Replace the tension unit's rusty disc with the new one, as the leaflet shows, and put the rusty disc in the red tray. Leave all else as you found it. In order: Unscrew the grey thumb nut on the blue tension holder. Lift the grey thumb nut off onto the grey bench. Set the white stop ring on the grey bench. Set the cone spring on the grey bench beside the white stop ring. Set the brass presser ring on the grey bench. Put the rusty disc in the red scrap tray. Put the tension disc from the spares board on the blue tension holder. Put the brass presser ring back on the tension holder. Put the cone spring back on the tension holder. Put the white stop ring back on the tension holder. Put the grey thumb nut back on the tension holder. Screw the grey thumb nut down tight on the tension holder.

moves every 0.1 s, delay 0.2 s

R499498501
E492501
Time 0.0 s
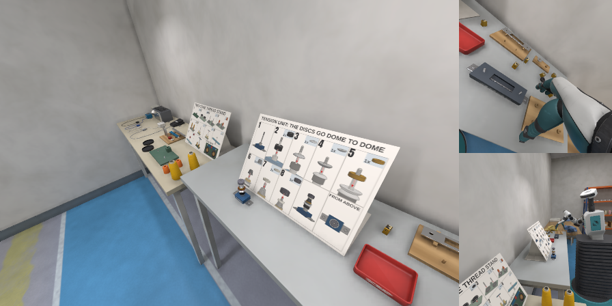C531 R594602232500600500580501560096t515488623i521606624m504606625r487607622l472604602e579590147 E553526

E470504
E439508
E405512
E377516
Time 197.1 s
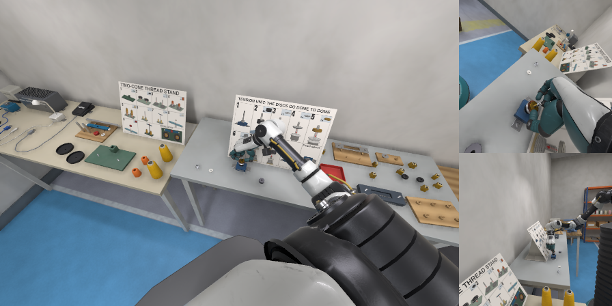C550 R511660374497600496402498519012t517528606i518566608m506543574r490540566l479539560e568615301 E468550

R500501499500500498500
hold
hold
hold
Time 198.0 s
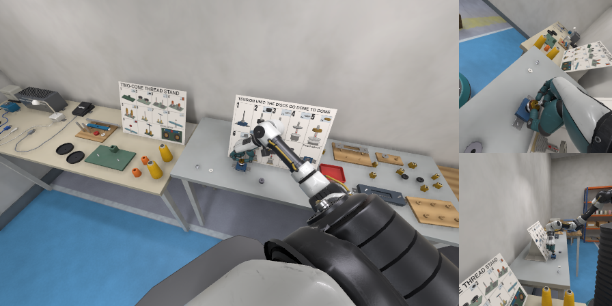C550 R512661374500600496402501519009t517530607i517565608m506543574r490540566l479539560e567616301 E468550

Rm500500497r500500497l501500497
Rt500503499i501495498m500500497r500500497
Rm500500497r500500497l501500497
Rm500500497r500500497
Rm500500497r500500497l500500498
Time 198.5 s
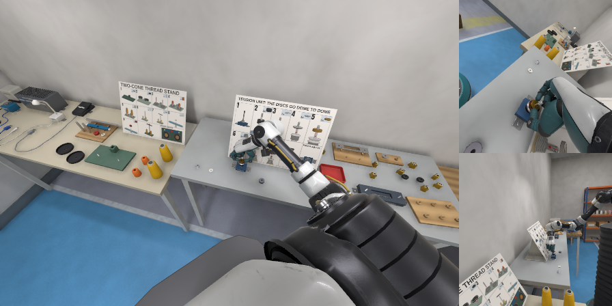C550 R512662374500600496402501519009t518530606i518565608m506544571r490540563l479539557e567616301 E468550

Rm500500497r500500497l500500498
Rm500500497r500501498l500501498
Rm500500497r500501498l500501498
Rm500501498
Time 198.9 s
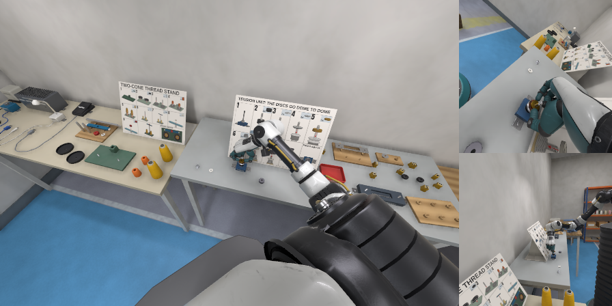C550 R512661374500600496402501519009t517530606i518565608m506544567r490540559l479540554e567616301 E468550

Rr500501499l500501499
Rm500501499
Rr500501499
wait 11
Rt501502499
hold
hold
hold
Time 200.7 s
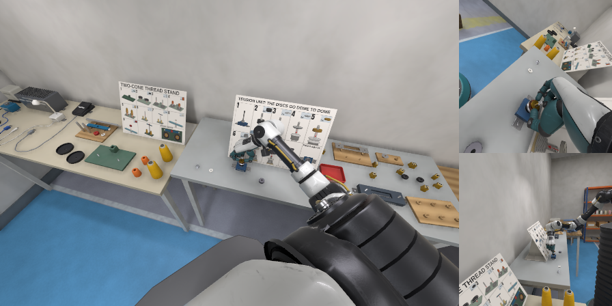C550 R512661374500600496402501519010t517530606i518565608m506545564r490542557l478541552e567616301 E468550

hold
Rt500502499i501495498
hold
hold
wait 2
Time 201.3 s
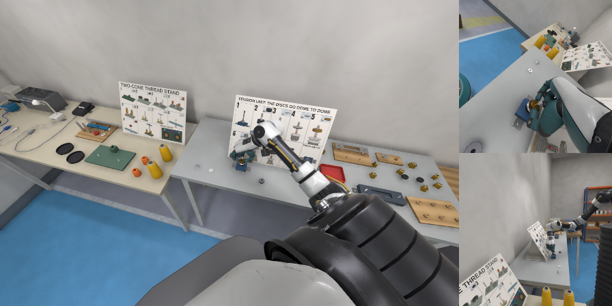C550 R512662374500600496402501519010t518530606i518565608m506545564r490542557l478541552e567616301 E468550

hold
hold
hold
hold
hold
hold
Rt500502500
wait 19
Ri501494497
hold
hold
R500498499
R500496499
R500494499t500503499i500495498
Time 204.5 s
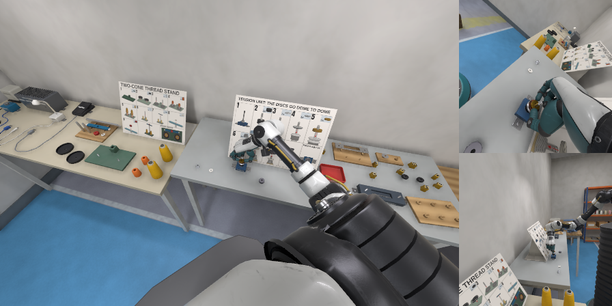C550 R512661374500600496402501519010t518530606i518565608m506545564r490542557l478541552e567616301 E468550

R499493499t500504498
R499494498i500497500
hold
R499498499
